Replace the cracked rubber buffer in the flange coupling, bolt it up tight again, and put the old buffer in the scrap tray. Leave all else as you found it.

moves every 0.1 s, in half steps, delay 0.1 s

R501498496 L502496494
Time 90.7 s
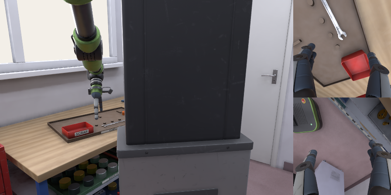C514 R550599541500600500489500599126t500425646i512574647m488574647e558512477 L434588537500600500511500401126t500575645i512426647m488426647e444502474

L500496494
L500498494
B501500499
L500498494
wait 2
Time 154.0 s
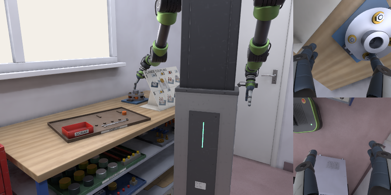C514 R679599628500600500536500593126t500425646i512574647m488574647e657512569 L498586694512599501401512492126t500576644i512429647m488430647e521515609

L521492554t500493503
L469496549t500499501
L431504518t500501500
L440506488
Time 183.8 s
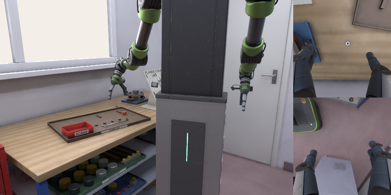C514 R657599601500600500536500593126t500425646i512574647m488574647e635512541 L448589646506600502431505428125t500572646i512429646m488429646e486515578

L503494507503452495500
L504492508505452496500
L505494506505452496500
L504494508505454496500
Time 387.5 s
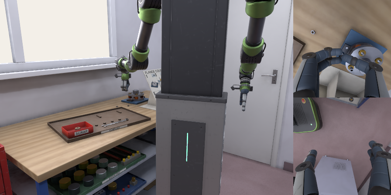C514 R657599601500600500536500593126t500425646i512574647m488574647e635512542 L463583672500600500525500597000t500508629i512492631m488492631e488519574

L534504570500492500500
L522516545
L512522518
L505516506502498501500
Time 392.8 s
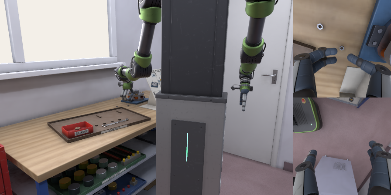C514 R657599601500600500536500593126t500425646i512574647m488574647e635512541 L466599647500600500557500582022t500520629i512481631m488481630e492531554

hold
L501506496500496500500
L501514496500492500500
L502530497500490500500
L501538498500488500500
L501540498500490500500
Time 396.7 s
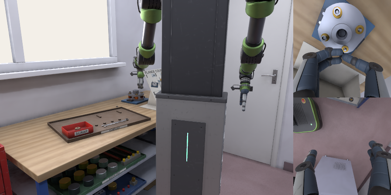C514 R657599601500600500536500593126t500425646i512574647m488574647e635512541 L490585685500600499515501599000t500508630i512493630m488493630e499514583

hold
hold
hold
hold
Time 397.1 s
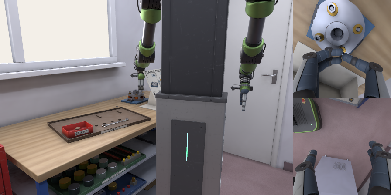C514 R657599601500600500536500593126t500425646i512574647m488574647e635512541 L490587686500600500515500599000t500508630i512493630m488493630e499513583

hold
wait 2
L501500498
L503502500
L503506500
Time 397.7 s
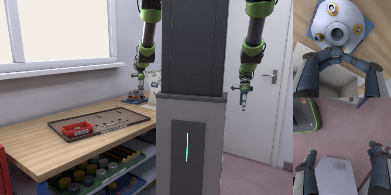C514 R657599601500600500536500593126t500425646i512574647m488574647e635512541 L490587686500600500515500599000t500508630i512493630m488493630e499513584

L501508498
L501508498
L500508497
L501506496
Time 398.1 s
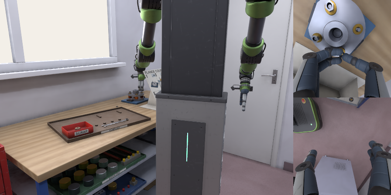C514 R657599601500600500536500593126t500425646i512574647m488574647e635512541 L491589686500600500515500599000t500508630i512493630m488493630e499512585

L500504493
Lt500494496i500504498m500504498
Lt500495497
L500500493t500500499i500499500m500499500
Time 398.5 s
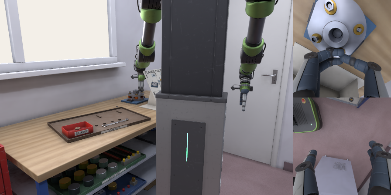C514 R657599601500600500536500593126t500425646i512574647m488574647e635512541 L490590686500600500515500599000t500503627i512497629m488496629e499512584

Lt500510502i500491501m500491501
Lt500516503i500486502m500486502
Lt500516504i500487502m500487502
Lt500513503
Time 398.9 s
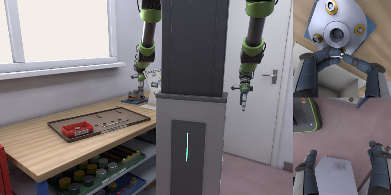C514 R657599601500600500536500593126t500425646i512574647m488574647e635512541 L490590685500600500515500599014t500516629i512485630m488485630e499513584

Lt500505501i500496500
Lt500501500
Lt500499500
hold
L502494497
hold
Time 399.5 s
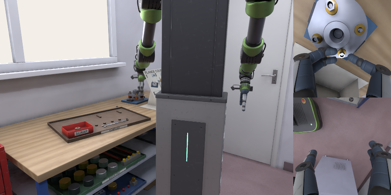C514 R657599601500600500536500593126t500425646i512574647m488574647e635512541 L490590685500600500515500599022t500521630i512481631m488481631e499513584

hold
hold
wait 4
L501492496
L501484496
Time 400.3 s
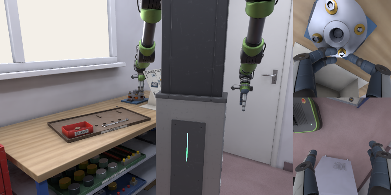C514 R657599601500600500536500593126t500425646i512574647m488574647e635512541 L490590686500600500515500599022t500521630i512481631m488481631e499513584

L499470494
L500458490t500504500i500496500m500496500
L498454482497498500500t500512500i500487500m500487500
L499460473496498499500t500520510i500480510m500480510
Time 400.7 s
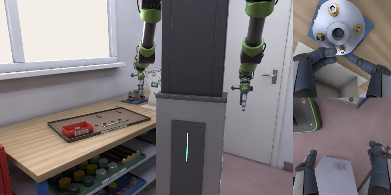C514 R657599601500600500536500593126t500425646i512574647m488574647e635512541 L490584685500600500515500599031t500525630i512477631m488477631e499515581

L496472463494498501500t500523515i500475516m500475515
L497484456493500500500t500523513i500473513m500473513
L496490453493500500500t500524506i500478506m500478506
L494494452492500501500t500522503i500477502m500477502
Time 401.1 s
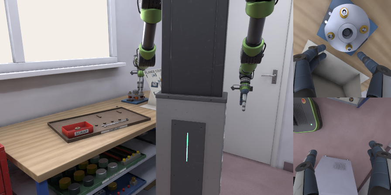C514 R657599601500600500536500593126t500425646i512574647m488574647e635512541 L490581678500600497514503599091t500554645i512445646m488445646e500519576

L494494452492498501500i500484500
L494494452t500510500
L497494452493498500500
L497494452493500500500
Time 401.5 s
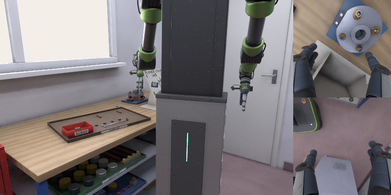C514 R657599601500600500536500593126t500425646i512574647m488574647e635512541 L489580670499600493513507599124t500571646i512430647m488429647e500523571

L494494452492500501500
L494494452492500501500
L494498457
L496502461494498501500
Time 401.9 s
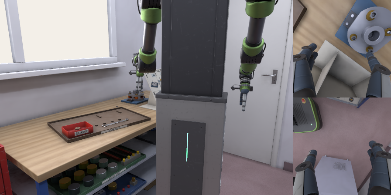C514 R657599601500600500536500593126t500425646i512574647m488574647e635512541 L488579663499599489513512598125t500572646i512430646m488429647e500526566

L498512472
L498518482
L500520490497500500500
L501516496
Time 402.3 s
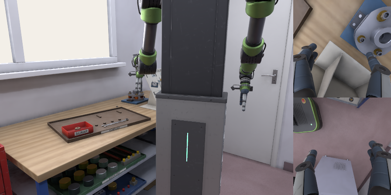C514 R657599601500600500536500593126t500425646i512574647m488574647e635512541 L487582659498599487512513598125t500572646i512430646m488429647e500528563

hold
hold
hold
hold
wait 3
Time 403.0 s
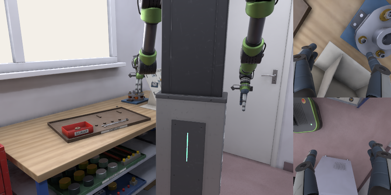C514 R657599601500600500536500593126t500425646i512574647m488574647e635512541 L487583659498599486512514598125t500572646i512430646m488429647e500528564

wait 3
L500498497
hold
hold
L485498511
L473500528
L480504559
L498508579
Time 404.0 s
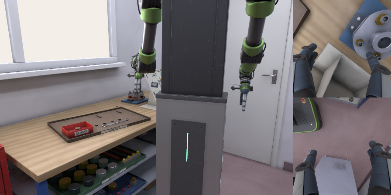C514 R657599601500600500536500593126t500425646i512574647m488574647e635512541 L484584663498599486512514598125t500572646i512430646m488429647e499525569

L516508557
L525504520
L538502485
L542496471
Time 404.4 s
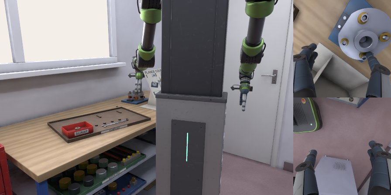C514 R657599601500600499536500593126t500425646i512574647m488574647e635512541 L487585671498599486512514598126t500573645i512430646m488429647e499521575

L533492452
L513490436500502500500t500494502
L472490446
L443492477t500493502
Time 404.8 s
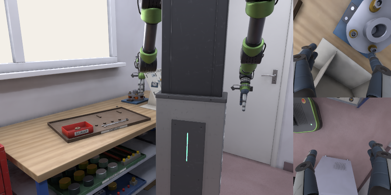C514 R658599601500600500536500593126t500425646i512574647m488574647e635512541 L489584662498599487512513598125t500572646i512430646m488429647e501526567

L451500532t500499500
L480508567
L512510557t500502500
L527504521
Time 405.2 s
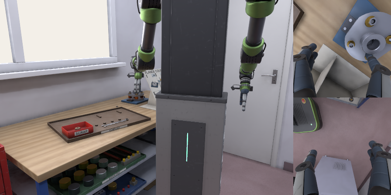C514 R657599601500600500536500593126t500425646i512574647m488574647e635512541 L485585670498599486513514598124t500571646i512430646m488429647e498520575

L539502486t500501500
L541494470
L533492450
L513490436t500494502
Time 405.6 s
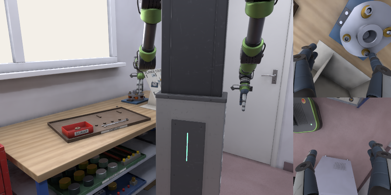C514 R657599601500600500536500593126t500425646i512574647m488574647e635512541 L491585668498599487512513598126t500578643i512430646m488429647e501523571

L473492447t500491503
L443494480
L452500534t500499500
L481506569
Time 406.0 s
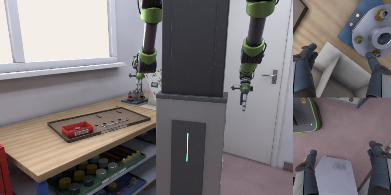C514 R658598600500600500536500593126t500425646i512574647m488574647e635512541 L485584663498599487512514598123t500570646i512430646m488429647e499525568

L512508557t500502500
L527504521
L538502485
L541496470
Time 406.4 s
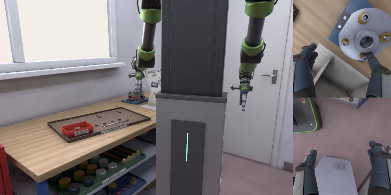C514 R657599601500600499536501593126t500425646i512574647m488574647e635512541 L487586671498599486512514598126t500574645i512430646m488429647e499521575

L534492451
L513492436t500493502
L473492447t500491503
L443494480t500493502
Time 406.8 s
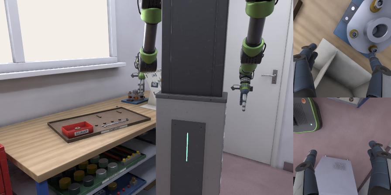C514 R658599601500600500536500593126t500425646i512574647m488574647e635512541 L490585662498599487512513598125t500572645i512430646m488429647e501526566

L452498534t500499500
L481506569t500501500
L512508557t500502500
L527506521
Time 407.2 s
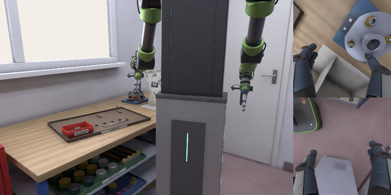C514 R657599601500600500536500593126t500425646i512574647m488574647e635512541 L485585670498599486513514598124t500571646i512430646m488429647e498520575

L538502485
L541496470
L534492451
L514490434t500494502
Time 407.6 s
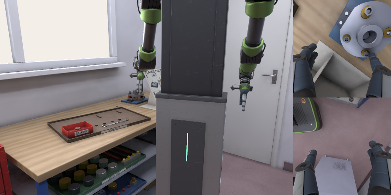C514 R657599601500600500536500593126t500425646i512574647m488574647e635512541 L491585668498599487512513598126t500578643i512430646m488429647e501523572

L475492446t500491503
L444494478t500492502
L452500534t500499500
L481508569
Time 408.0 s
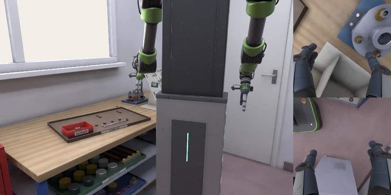C514 R658598600500600500536500593126t500425646i512574647m488574647e635512541 L485584663498599487512514598123t500569646i512430646m488429647e499525568

L510510558
L525506520t500503500
L538502485
L542496468
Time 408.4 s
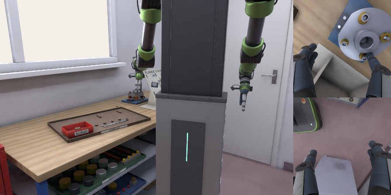C514 R657599601500600499536501593126t500425646i512574647m488574647e635512541 L487586670498599486512514598126t500574645i512430646m488429647e499521574

L534492451t500497501
L515490437t500493502
L473490447t500491503
L443492480t500493502
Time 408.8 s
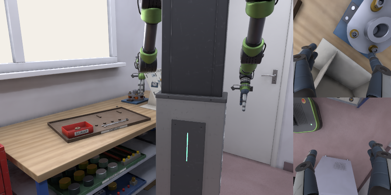C514 R658599601500600500536500593126t500425646i512574647m488574647e635512541 L490585662498599487513513598126t500572645i512430646m488429647e501526566

L452500534t500499500
L481508569
L512510557
L525504520t500502500
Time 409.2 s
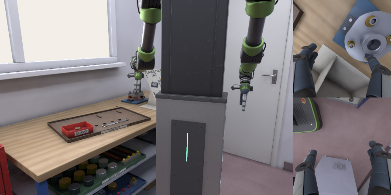C514 R657599601500600500536500593126t500425646i512574647m488574647e635512541 L485586670498599486513514598124t500571646i512430646m488429647e498520575

L538502485
L541496470
L534494451
L515490437t500493502
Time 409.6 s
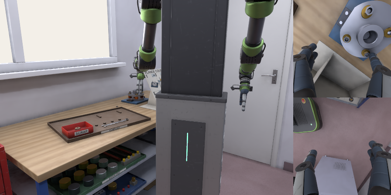C514 R657599601500600500536500593126t500425646i512574647m488574647e635512541 L491586668498599487512513598126t500579643i512430646m488429647e501523572

L473490447t500491503
L443492480t500492503
L452500534t500499501
L481508569t500501500
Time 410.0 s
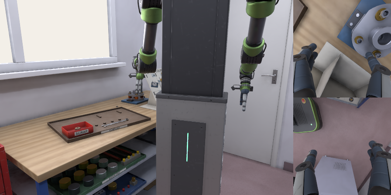C514 R658598600500600500536500593126t500425646i512574647m488574647e635512541 L485585663498599487512514598123t500570646i512430646m488429647e499525568

L512510557t500502499
L525504520
L538502485
L542496468t500501500
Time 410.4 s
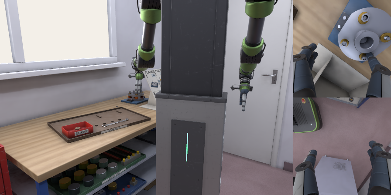C514 R657599601500600499536500593126t500425646i512574647m488574647e635512541 L488586670498599486512514598126t500576644i512430646m488429647e499521575

L534494451t500498501
L517490434
L489486436t500491504
L472484453t500493503
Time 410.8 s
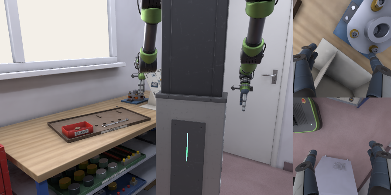C514 R658599601500600500536500593126t500425646i512574647m488574647e635512541 L491585662498599487513513598126t500573645i512430646m488429647e501527566

L473486476t500498501
L484494489t500501499
hold
hold
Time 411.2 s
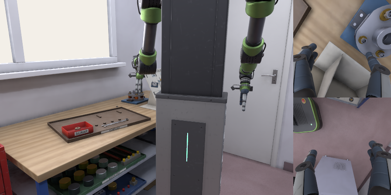C514 R657599601500600500536500593126t500425646i512574647m488574647e635512541 L487584659498599486512514598125t500571646i512430646m488429647e500528564

hold
hold
hold
L500498497
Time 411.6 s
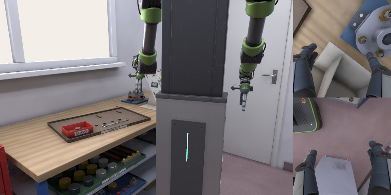C514 R657599601500600500536500593126t500425646i512574647m488574647e635512541 L487583659498599486512514598125t500572645i512430646m488429647e500528564

hold
hold
hold
hold
L487500508
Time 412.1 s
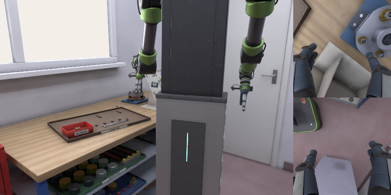C514 R657599601500600500536500593126t500425646i512574647m488574647e635512541 L487584659498599486512514598125t500572645i512430646m488429647e500528564

L474504523
L480508557
L497512578
L516510557
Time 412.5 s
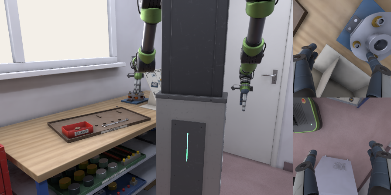C514 R657599601500600500536500593126t500425646i512574647m488574647e635512541 L484585667498599486513514598124t500571645i512430646m488429647e498522572

L525506520t500501500
L538502485
L542496471
L534494451
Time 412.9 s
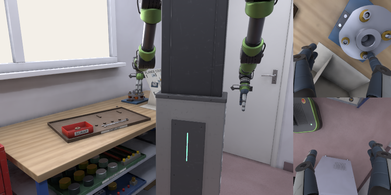C514 R657599601500600500536500593126t500425646i512574647m488574647e635512541 L489586670498599487512514598126t500578643i512430646m488429647e500522573

L515490437t500493503
L473490447t500491503
L443492480t500493503
L452498534t500499500
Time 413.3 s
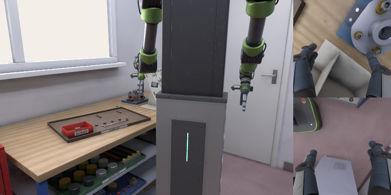C514 R658599600500600500536500593126t500425646i512574647m488574647e635512541 L488584662498599487512513598123t500570646i512430646m488429647e500526566

L481506569
L512508557t500502499
L525506520
L538502485
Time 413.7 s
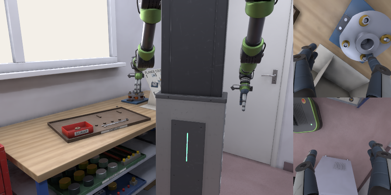C514 R657599601500600499536501593126t500425646i512574647m488574647e635512542 L486586671498599486512514598125t500571645i512430646m488429647e499520576

L541496470
L534492451
L513490436t500494503
L473492447t500492504
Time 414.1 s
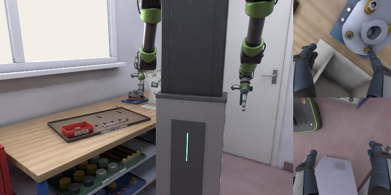C514 R658599601500600500536500593126t500425646i512574647m488574647e635512541 L491585665498599487513513598126t500575644i512430646m488429647e501525569

L443492480
L453498536t500499500
L481506569
L512510557
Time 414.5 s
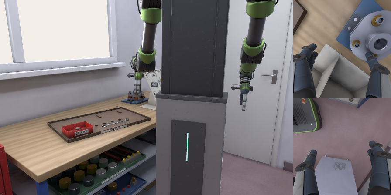C514 R657598601500600500536500593126t500425646i512574647m488574647e635512541 L484585667498599486513514598123t500570646i512430646m488429647e498522572

L525506520t500502499
L538502485
L542496468
L536492449
